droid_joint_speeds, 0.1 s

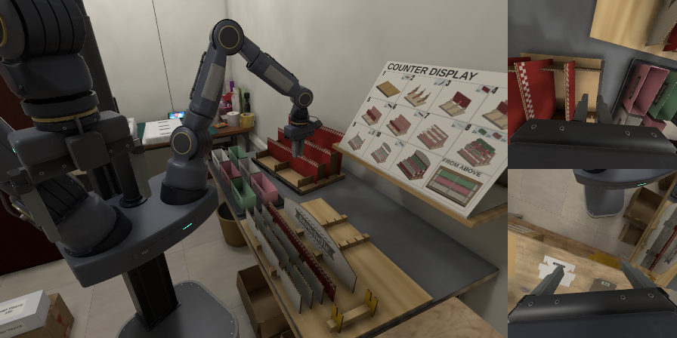R joints -9 11 15 84 -21 94 24, 408 -180 378, 0 0 -100, 0 100 0, 110. L joints 21 11 -37 102 -7 52 -71, 262 539 151, -2 1 -100, -31 -95 0, 15. Torso joints 592. Base. Camera 759 -250 585, -60 64 -47, 74 67 -4

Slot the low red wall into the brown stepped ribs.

[0.00, 0.00, 0.00, 0.00, 0.00, 0.00, 0.00, 0.00, -0.57, 0.00, 0.20, 0.08, -0.31, 0.15, 0.86, 0.86, 0.000, 0.000, 0.000, 0.00]
